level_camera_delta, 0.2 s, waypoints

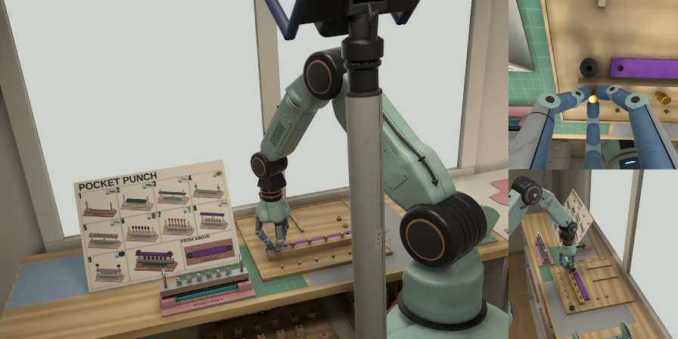R 5 736 1207, 1 100 0, 97 -1 -24, 10, tips 0 -12 146, 11 6 146, -11 6 146. Base. Camera 787, -3 38 92, 100 7 0

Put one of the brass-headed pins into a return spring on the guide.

R500488499500499500490t500505498i493496496m507496496 B500500500
